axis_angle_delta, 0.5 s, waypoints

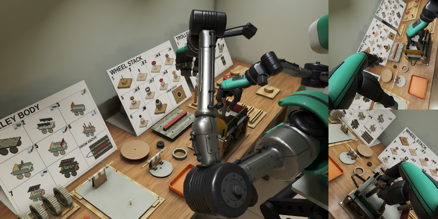R 402 80 199, 5 13 -99, 82 56 12, 3, tips 15 37 124, 23 59 126, 6 50 123, -10 43 56, -21 41 52. L 321 310 414, 0 0 -100, -87 50 0, 96, tips 15 12 123, 21 -106 124, 4 -106 125, -13 -107 122, -28 -104 102. Base. Camera -204 829 812, 66 -51 -55, -61 -79 1

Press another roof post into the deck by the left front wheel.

right position: -0.1 0.1 -1.0; rotation: -0.96 -0.08 -0.27 1.2; gripper: 0.0; thumb: 0.2 0.9 -0.3; index: -0.2 -0.9 -0.3; middle: 0.0 0.0 0.0; ring: 0.0 0.0 0.0; little: 0.0 0.0 0.0
left position: 0.0 0.0 0.0
base: 0.0 0.0 0.0
